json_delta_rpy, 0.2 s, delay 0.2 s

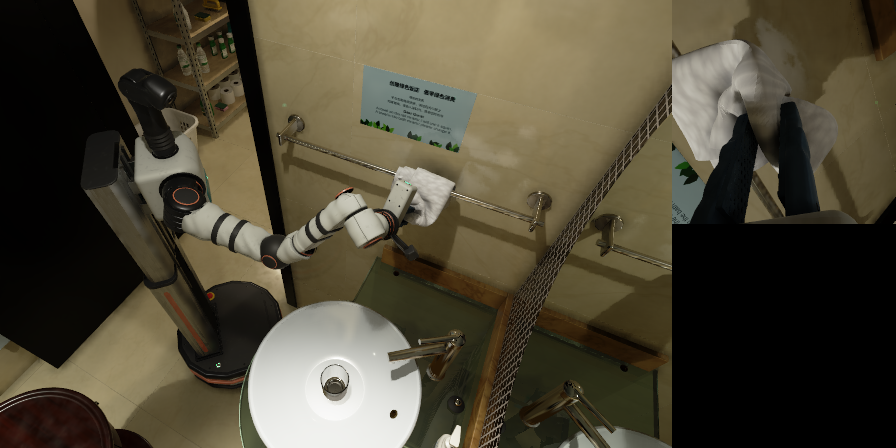R 590 -375 457, 70 43 -58, -49 -30 -82, 24. Camera 239 -904 1180, 20 60 -77, 95 -31 0

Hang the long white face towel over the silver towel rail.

{"arm": {"position": {"x": -10.5, "y": -6.3, "z": 0.5}, "rotation": {"roll": 0.0, "pitch": -0.4, "yaw": 0.0}, "grip": 0.41}}
